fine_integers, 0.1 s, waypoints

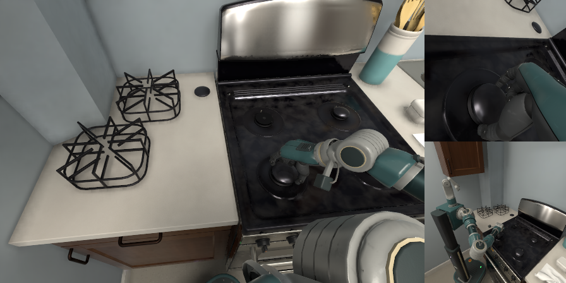R 264 -381 23, 0 0 -100, 97 25 0, 48, tips 15 4 124, 15 89 125, 6 45 63, -10 43 56, -22 42 51. Base. Head -31 52. Camera 114 -44 555, 53 -31 -79, -51 -86 0
26436,-38056,2347,-19215,-24814,12,4772,1534,434,12410,1465,8881,12515,623,4532,6282,-992,4275,5636,-2207,4160,5149,0,0,0,-5365,9083

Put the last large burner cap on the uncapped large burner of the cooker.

26418,-38006,2134,-19384,-24667,-7,3296,1533,1080,12410,1457,8282,12513,623,4452,6325,-1003,4251,5642,-2168,4148,5213,22,-4,4,-5284,9083
